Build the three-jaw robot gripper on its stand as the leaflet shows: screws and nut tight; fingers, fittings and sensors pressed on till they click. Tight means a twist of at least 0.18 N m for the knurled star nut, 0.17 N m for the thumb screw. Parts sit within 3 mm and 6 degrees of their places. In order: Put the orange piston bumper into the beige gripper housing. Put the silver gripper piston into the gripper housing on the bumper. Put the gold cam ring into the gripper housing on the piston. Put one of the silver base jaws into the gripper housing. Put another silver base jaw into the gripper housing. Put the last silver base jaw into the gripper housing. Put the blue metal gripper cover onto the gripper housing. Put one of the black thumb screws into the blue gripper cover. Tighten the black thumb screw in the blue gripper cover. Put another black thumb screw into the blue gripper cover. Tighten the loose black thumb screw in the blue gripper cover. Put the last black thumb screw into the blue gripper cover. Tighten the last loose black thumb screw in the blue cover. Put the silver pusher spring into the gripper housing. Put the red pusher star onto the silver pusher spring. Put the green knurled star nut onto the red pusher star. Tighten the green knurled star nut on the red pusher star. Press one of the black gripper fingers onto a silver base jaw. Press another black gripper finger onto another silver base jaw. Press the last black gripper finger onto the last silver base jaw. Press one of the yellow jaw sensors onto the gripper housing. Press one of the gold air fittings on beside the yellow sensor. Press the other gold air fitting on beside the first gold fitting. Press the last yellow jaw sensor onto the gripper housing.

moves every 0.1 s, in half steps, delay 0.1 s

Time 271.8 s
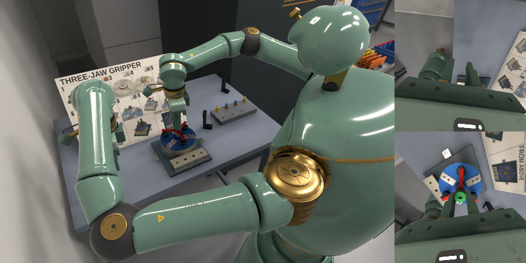C542 R481641414500600500484500599025e543581452 L443630362500600500463500593028e468599297

R503498501503612501500
R502498499502612499500
R502498499502612499500e496518499
R502498499502612499500
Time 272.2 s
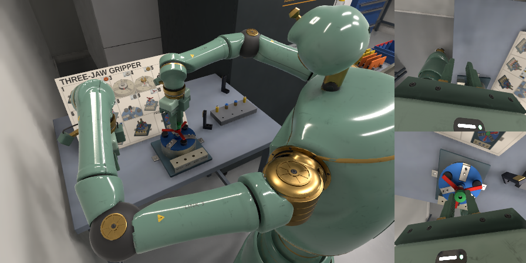C542 R481641414500600500562500579025e543583453 L443630362500600500463500593028e468599297

R502498499500612500500
R502498499500612500500
R502498499500614500500
R500498500500614500500
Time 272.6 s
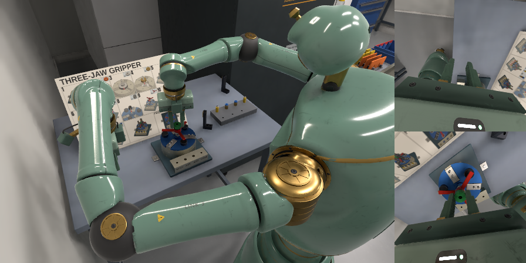C542 R482641414500600500600500507025e542586453 L443630362500600500463500593028e468599297

R499498498500612500500
R499498498501612502500
R499498498501614502500
R499498498500614500500
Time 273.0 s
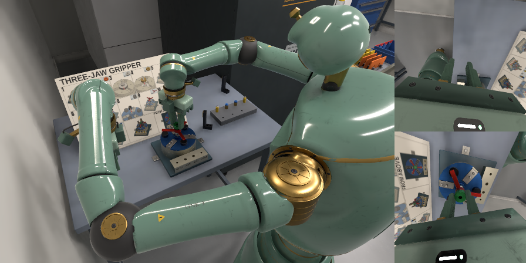C542 R482641414500600500572500431025e542589454 L443630362500600500463500593028e468599298

R499498498501606502500
R497498499501566502500
R498498501500524500500
hold
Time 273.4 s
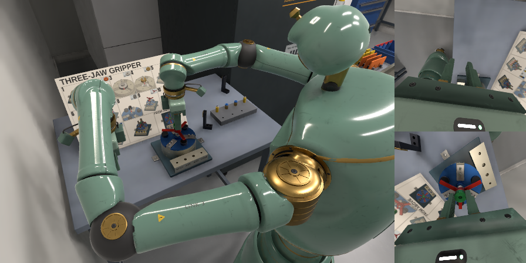C542 R482641414500600500520500402025e542592454 L443630362500600500463500593028e468599297

hold
R498498501500452500514
R498498501500406500509
R499498498500388500500
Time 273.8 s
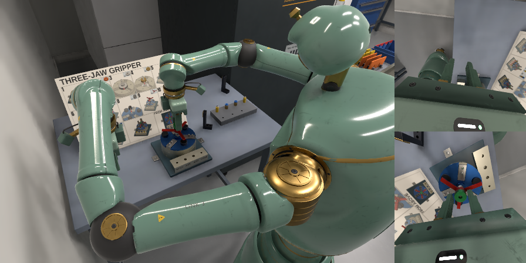C542 R481641414501600500541500409039e542592453 L443630362500600500463500593028e468599297

R501498497500388500500
R502498499500386500500
R503498501500386500500
R502498499500386500500e499492498
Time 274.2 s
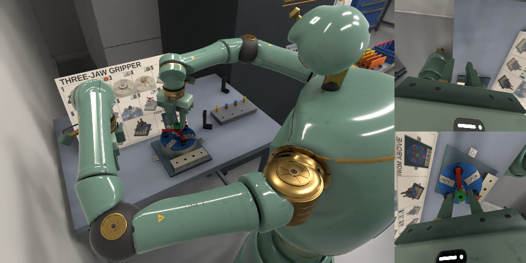C542 R481641414500600500595500469034e542588453 L443630362500600500463500593028e468599297

R502500499500388500500
R502500499500388500500
R500498500500388500500
R500498500500388500500
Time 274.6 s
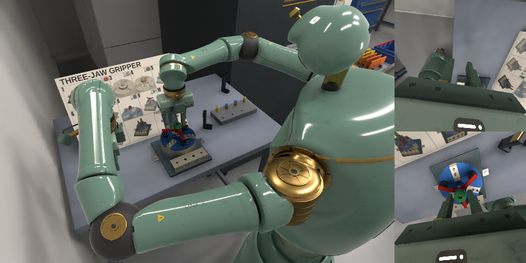C542 R481641414500600500587500549034e542585453 L443630362500600500463500593028e468599297

R502498499499386498500
R502498499499386498500
R502498499500388500500
R502498499498388501500
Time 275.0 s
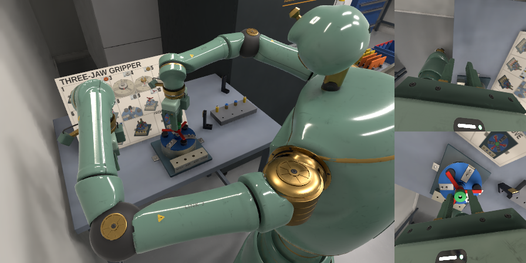C542 R481641414500600501521499598034e543582452 L443630362500600500463500593028e468599297

R501498502498390501500
R500498500500390500500
R502498499500388500500
R502498499499386498500
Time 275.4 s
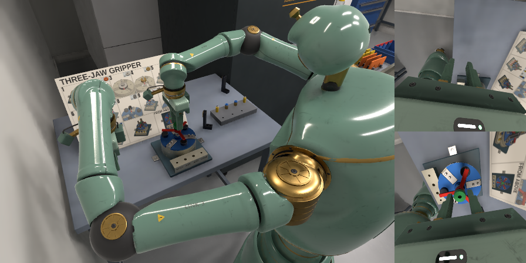C542 R481641414500600500443500582034e543580452 L443630362500600500463500593028e468599297

R500498500499386498500
R500500500500388500500
R502500499500388500500
R502498499500388500500
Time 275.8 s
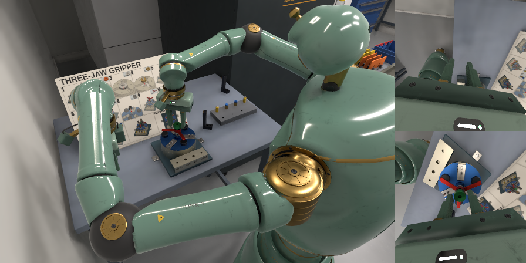C542 R481641414500600501401500512034e543578451 L443630362500600500463500593028e468599297

R502498499499388498500
R502498499499388498500
R500498500499388498500
R500498500498386501500
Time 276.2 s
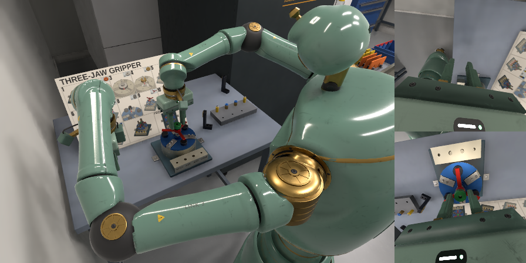C542 R481641414500600500424501435034e543577450 L443630362500600500463500593028e468599297

R502500499498394501500
R503500501500434500500
hold
hold
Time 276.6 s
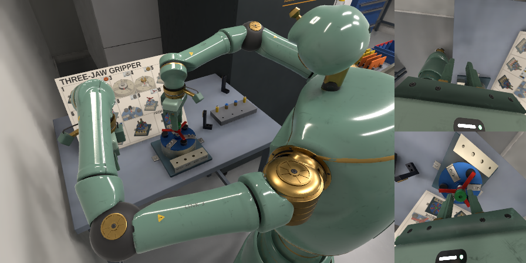C542 R481641414500600500475500403034e544576450 L443630362500600500463500593028e468599297

R502498499500500500500
hold
hold
R500498500500500500466
hold
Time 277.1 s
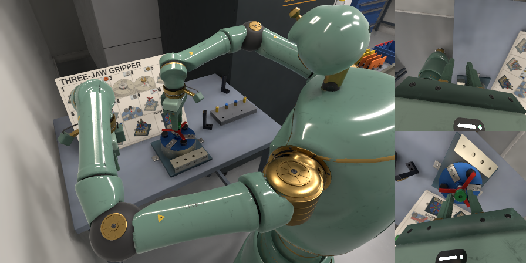C542 R482641414500600500475500403030e544576450 L443630362500600500463500593028e468599297

hold
hold
R500500500500508500500
R500500500500546500500
R500500500500588500500e499510504
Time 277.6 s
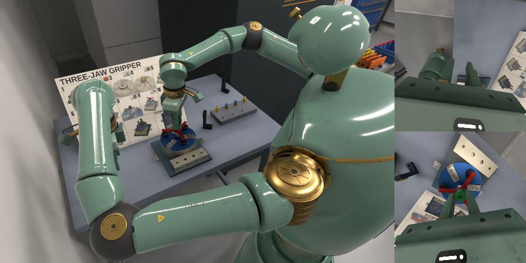C542 R482641414500600500473500404027e544576450 L443630362500600500463500593028e468599297

R500500500502608499500
R501500502503612501500
R501500502503612501500
R501500502501612502500
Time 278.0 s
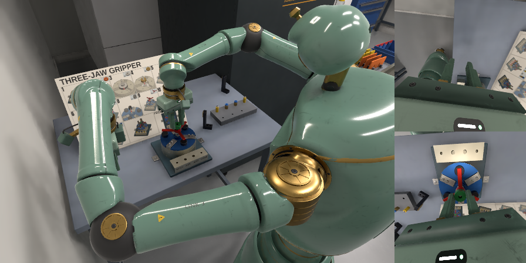C542 R482641414500600500416500445027e543577451 L443630362500600500463500593028e468599297

R500500500500612500500
R500500500500612500500
R500500500501612502500
R500500500503612501500
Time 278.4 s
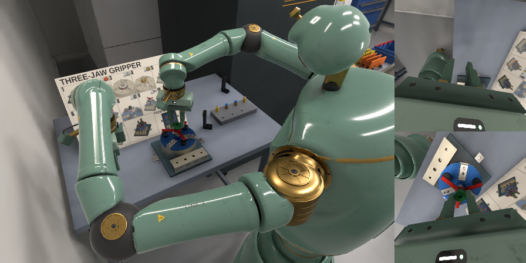C542 R481641414500600500403500524026e543578451 L443630362500600500463500593028e468599297

R500500500503612501500
R500498500501612502500e500512506
R500498500501612502500
R500498500501612502500
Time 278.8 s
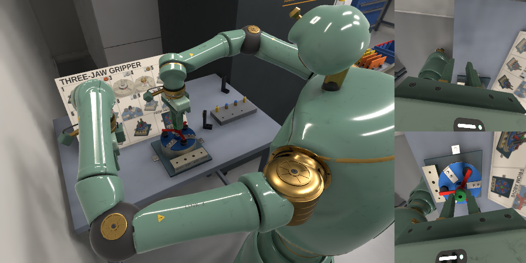C542 R481641414500600500453500588026e543580452 L443630362500600500463500593028e468599297

R500498500501610502500
R500498500503610501500
R500498500502610499500
R500498500502612499500
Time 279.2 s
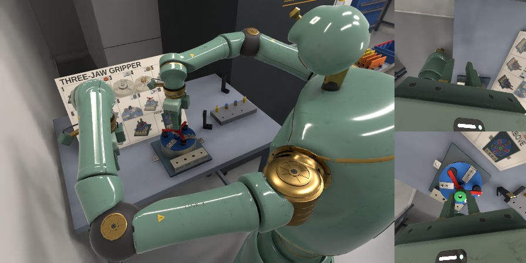C542 R481641414500600500532500595026e543582452 L443630362500600500463500593028e468599297

R500498500501612502500e497516503
R500498500503612501500
R500498500500612500500
R500498500500612500500
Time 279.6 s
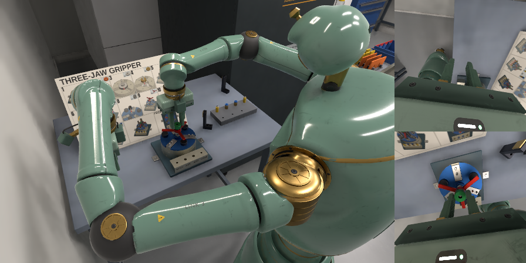C542 R481641414500600500592500540026e542585453 L443630362500600500463500593028e468599297

R500498500501612502500
R499498498501612502500
R499498498500612500500
R499498498501612502500
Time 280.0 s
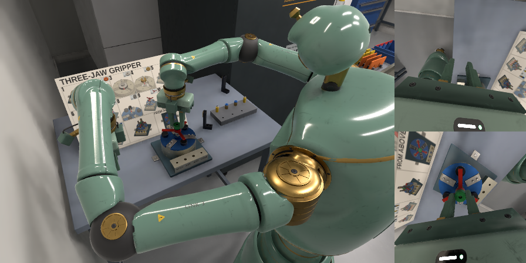C542 R482641414500600500592500460025e542587453 L443630362500600500463500593028e468599297

R499498498501610502500
R497498499501604502500e498524501
R497498499501566502500
hold
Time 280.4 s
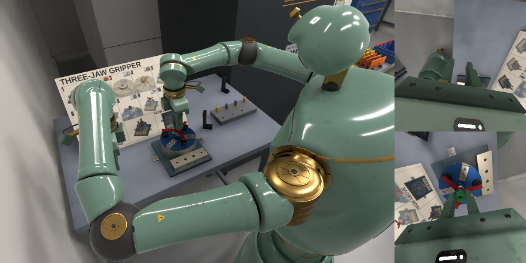C542 R482641414501600500534500406025e542591453 L443630362500600500463500593028e468599297

hold
R497498499501500502500
hold
hold
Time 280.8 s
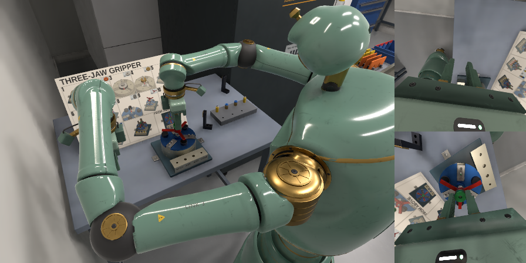C542 R482641414501600500523500403025e542592453 L443630362500600500463500593028e468599297

R497498499500452500515
R497498499498406501509
R500500500498388501500
R503500501500386500500
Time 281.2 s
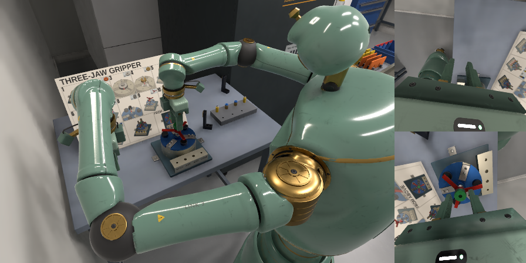C542 R481641414501600500554500416034e542591453 L442630362500600500463500593028e468599297

R502498499500388500500
R501498497500388500500
R502498499500388500500
R503500501500388500500
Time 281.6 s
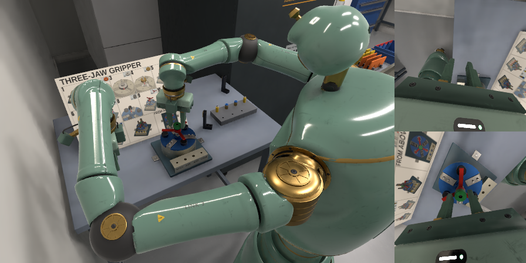C542 R481641414500600500599500483034e542587453 L443630362500600500463500593028e468599297

R502498499500386500500
R500498500500386500500
R500500500500388500500
R502498499499388498500
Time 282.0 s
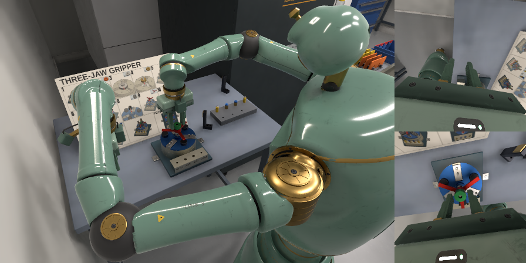C542 R481641414500600501578500562034e543583453 L443630362500600500463500593028e468599297

R502498499499388498500
R502498499498388501500
R502498499498388501500
R500500500500388500500
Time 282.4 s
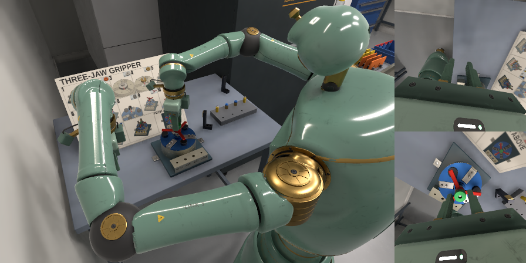C542 R481641414500600500507500600034e543581452 L443630362500600500463500593028e468599297

R500500500500388500500
R502498499500388500500
R502498499499388498500
R502498499499386498500
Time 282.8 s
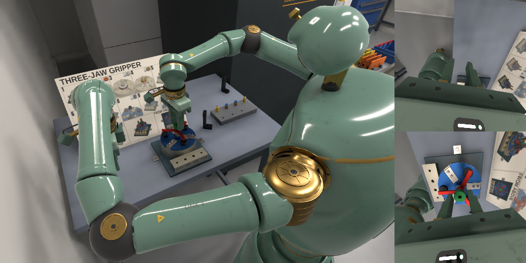C542 R481641414500600500431500573034e543579451 L443630362500600500463500593028e468599297

R500500500500388500500
R500498500498388501500
R502498499499388498500
R502498499500388500500
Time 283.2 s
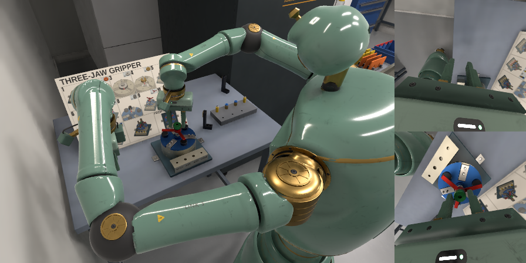C542 R481641414500600500400500497034e543577451 L443630362500600500463500593028e468599297

R500500500500388500500
R501500502499388498500
R502498499499386498500
R502498499500394500500
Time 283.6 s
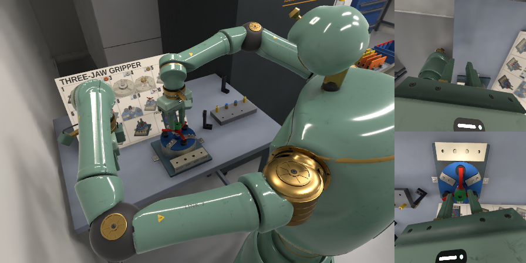C542 R481641414500600500435500424034e543576450 L443630362500600500463500593028e468599297

R502498499500434500500
R502500499500476500500
hold
hold
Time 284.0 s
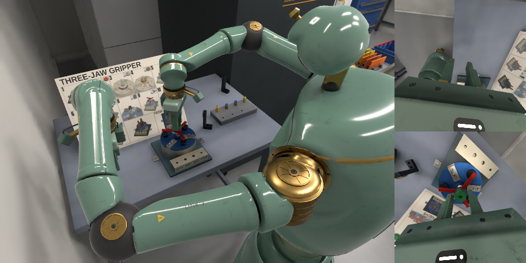C542 R481641414500600500480500402034e544576450 L443630362500600500463500593028e468599297

R500498500500500500466
hold
hold
hold
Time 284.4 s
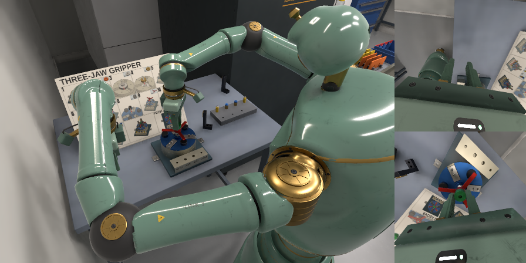C542 R481641414500600500480500402027e543576450 L443630362500600500463500593028e468599297

R503498501500508500500
R503498501500546500500
R502498499500588500500e500512506
R502498499500610500500
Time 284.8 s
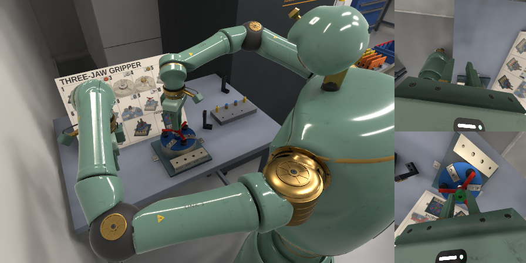C542 R481641414500600500467500406027e543576450 L442630362500600500463500593028e468599297

R502498499500614500500
R502498499501612502500
R502498499501612502500
R502498499500612500500
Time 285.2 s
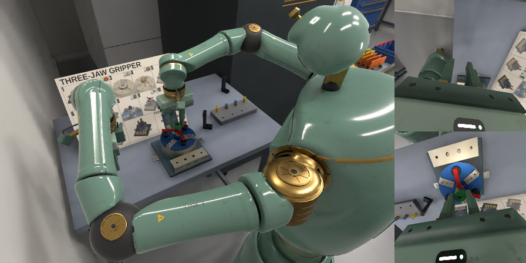C542 R481641414500600500408500460027e543578451 L443630362500600500463500593028e468599297

R500498500500612500500
R500498500501614502500
R500498500503614501500
R500498500503612501500
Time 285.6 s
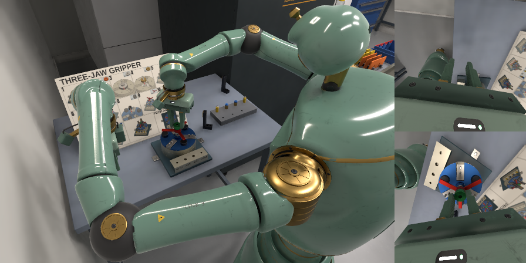C542 R482641414500600500409500541027e543579451 L443630362500600500463500593028e468599297

R500498500501612502500
R500498500501612502500
R500498500501612502500
R500498500503612501500
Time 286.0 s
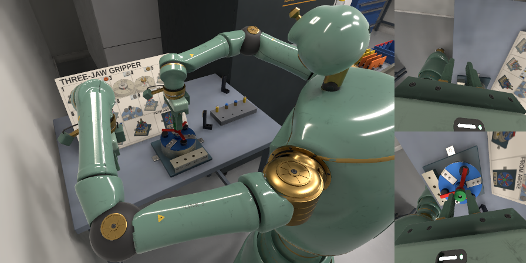C542 R482641414500600500469500595027e543580452 L443630362500600500463500593028e468599297

R500498500503612501500
R500498500503612501500e496516501
R500498500503612501500
R500498500500614500500
